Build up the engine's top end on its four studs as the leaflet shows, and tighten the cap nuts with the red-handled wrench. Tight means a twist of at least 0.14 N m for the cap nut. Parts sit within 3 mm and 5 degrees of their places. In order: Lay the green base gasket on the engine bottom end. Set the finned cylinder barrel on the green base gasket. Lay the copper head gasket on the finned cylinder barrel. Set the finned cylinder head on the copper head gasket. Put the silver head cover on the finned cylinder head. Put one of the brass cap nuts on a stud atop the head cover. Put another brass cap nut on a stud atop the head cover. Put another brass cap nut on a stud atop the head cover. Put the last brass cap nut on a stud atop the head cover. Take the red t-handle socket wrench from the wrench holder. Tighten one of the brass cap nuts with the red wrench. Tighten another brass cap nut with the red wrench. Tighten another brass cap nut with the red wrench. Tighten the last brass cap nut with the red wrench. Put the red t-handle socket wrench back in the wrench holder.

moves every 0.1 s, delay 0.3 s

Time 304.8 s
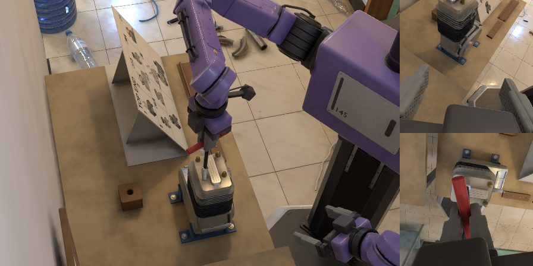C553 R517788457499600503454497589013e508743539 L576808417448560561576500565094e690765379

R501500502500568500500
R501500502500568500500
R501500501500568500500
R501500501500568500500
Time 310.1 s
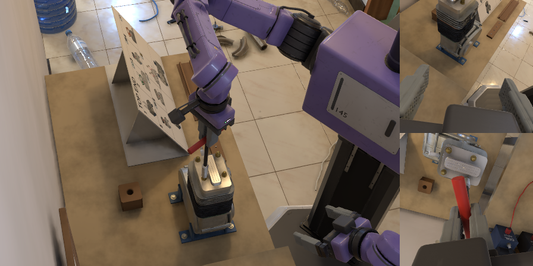C553 R518786456501600498582498443013e506747539 L576808417448560561576500565094e690765379

R499500499500435500500
R500499499500436500500
R500499499500436500500
R500499498500435500500
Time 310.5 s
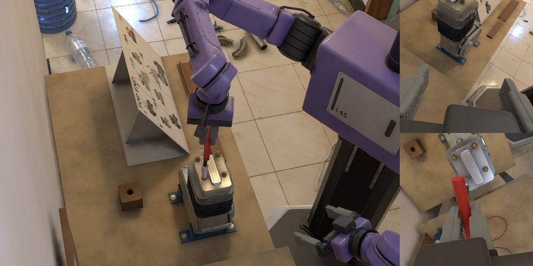C553 R519786457502600500599498516013e507746539 L576808417448560561576500565094e690765379

R500499498500435500500
R500499498500435500500
R500499499500435500500e500498498
R500499499500435500500
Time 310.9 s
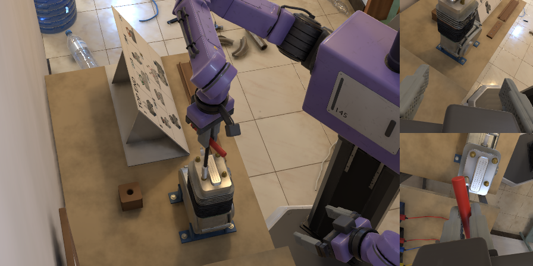C553 R518786457502600501561498579013e508744539 L576808417448560561576500565094e690765379

R500499499501437500500
R501500500501445500500
R501500500500457500500
R501500500500473500500
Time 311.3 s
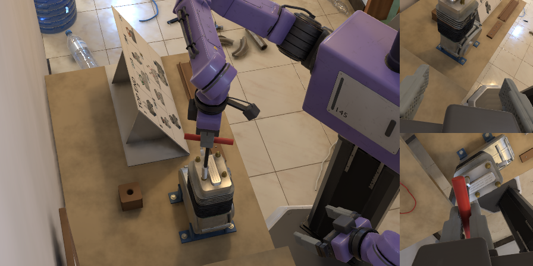C553 R518786457500600502490498599013e508744539 L576808417448560561576500565094e690765379

R501501500
R500502500
R500503500
R500504500
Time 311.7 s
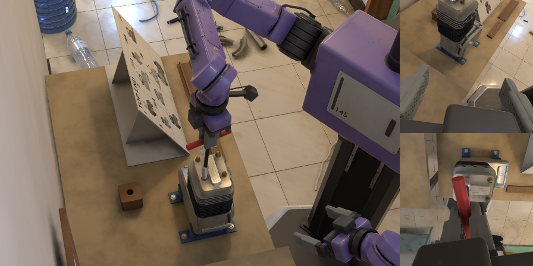C553 R518786457499600502446497584013e508743539 L576808417448560561576500565094e690765379

R501504500
R501503500
hold
hold
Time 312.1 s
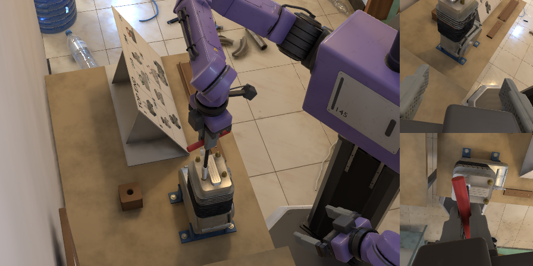C553 R517787457499600503444497583013e508743539 L576808417448560561576500565094e690765379

hold
R500500500500511499500
R500500501500523499500
R500500501500541500500
R501500502500553500500
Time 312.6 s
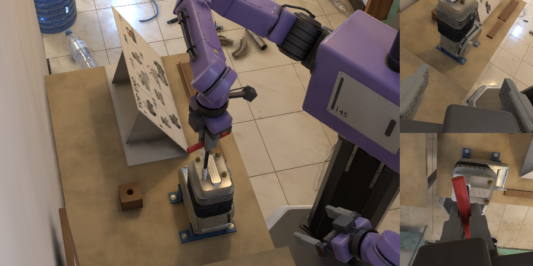C553 R518788457499600503445497583013e508743539 L576808417448560561576500565094e690765379

R501500502500561500500
R501500502500564499500e498507501
R501500502500565499500
R500499502500566499500
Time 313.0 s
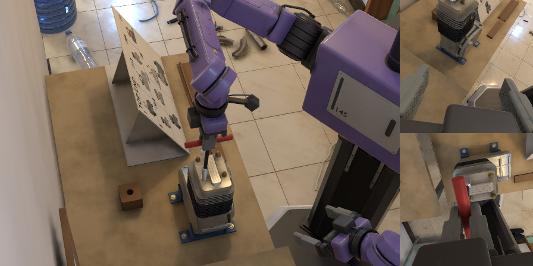C553 R518788457500600503489498599013e508744539 L576808417448560561576500565094e690765379

R501500501500566500500
R501500501500565500500
R501500501500565501500
R501499501500565500500
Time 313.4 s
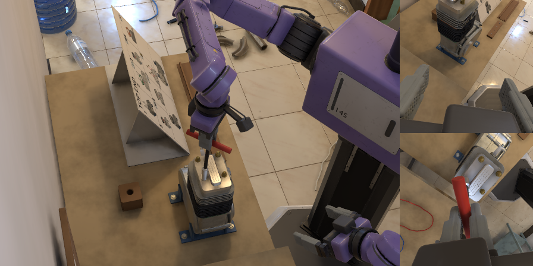C553 R519788457503600502560497580013e507746539 L576808417448560561576500565094e690765379

R501499501501566500500e497506498
R501499501501566500500
R501500501501566500500
R501500501501565500500
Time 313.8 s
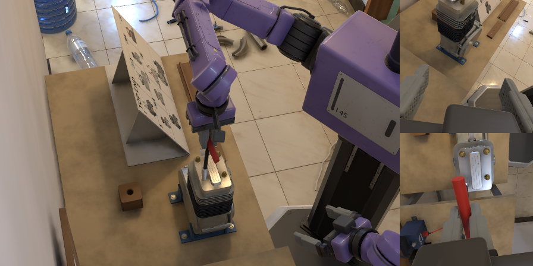C553 R519788457503600499599498516013e507748539 L576808417448560561576500565094e690765379

R501500501501565500500
R501500501501565500500
R501500500500566500500
R501500499500566500500
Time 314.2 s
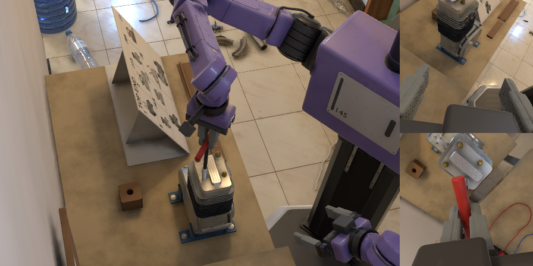C553 R519788456502600498582498443013e506749539 L576808417448560561576500565094e690765379

R501500499500565500500
R500500499500565500500
R500500499501565500500e497508497
R499500500501566500500
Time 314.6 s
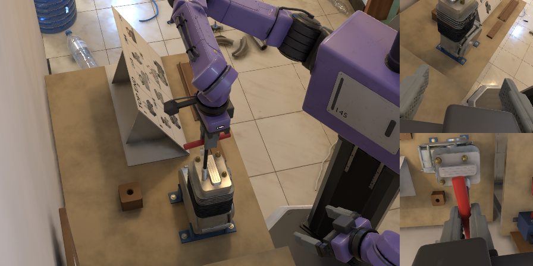C553 R518788456500600498520498402013e505750538 L576808417448560561576500565094e690765379

R499500500501566500500
R499500500500566500500
R499500499500565501500
R500500500500564501500
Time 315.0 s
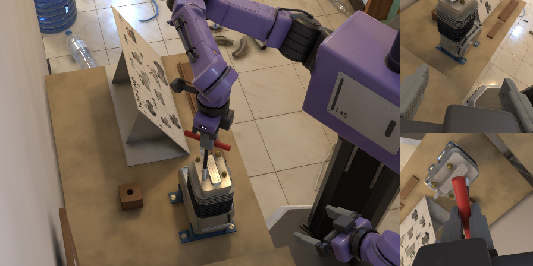C553 R517788456498600499446498416013e504753537 L576808417448560561576500565094e690765379

R500500500501555500500
R500500500500543500500
R500499500
R501497500500508500500
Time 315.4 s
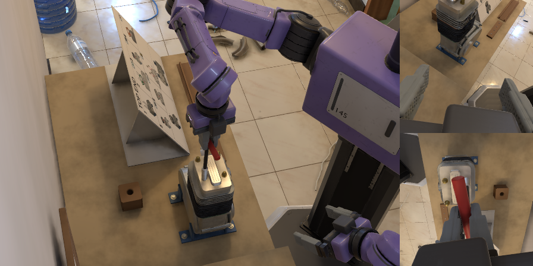C553 R517788457497600500403497475013e504755536 L576808417448560561576500565094e690765379

R501495500
R501492500
hold
hold
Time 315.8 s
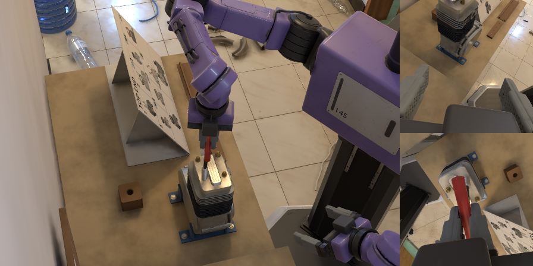C553 R517788457498600501400498503013e504755536 L576808417448560561576500565094e690765379

hold
hold
R500499500500489500500
R501499500500476500500
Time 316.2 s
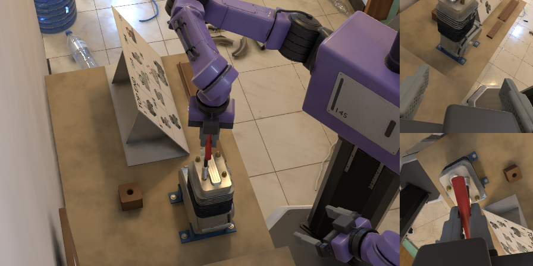C553 R517786457498600501400498502013e504754536 L576808417448560561576500565094e690765379

R502499500500459500500
R502499501500447500500
R502499501500439500500
R502499501500437500500
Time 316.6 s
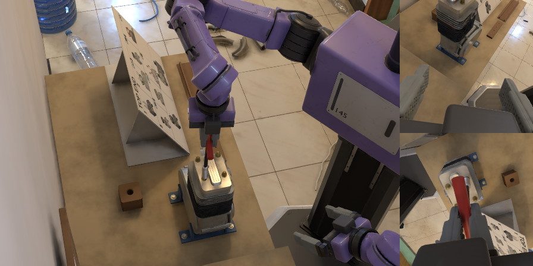C553 R517786457498600500402498479013e504753536 L576808417448560561576500565094e690765379

R502499501500436500500
R501499502500436500500
R501499502500435500500e501498503
R501499502500435499500
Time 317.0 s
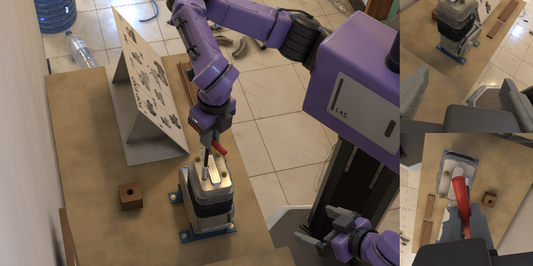C553 R518786456498600499440498420013e505751537 L576808417448560561576500565094e690765379

R500499502500435499500
R499499501500435499500
R498499501500436499500
R498499501499436500500
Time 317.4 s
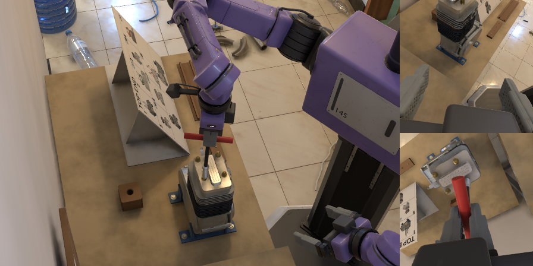C553 R519786456499600498512498401013e506750538 L576808417448560561576500565094e690765379

R498499501499435500500
R498499501499435500500
R498499501500435500500
R498499500500435500500
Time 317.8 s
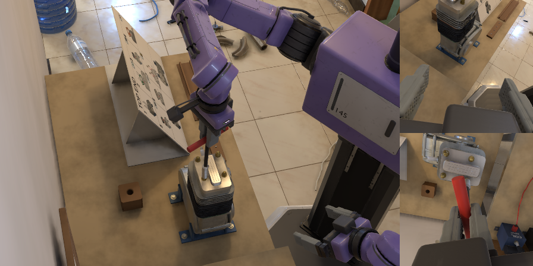C553 R519786456501600498576498436013e506748539 L576808417448560561576500565094e690765379

R499499500500435500500
R499499499500435500500
R500500499500435500500e500498499
R499500499500435500500
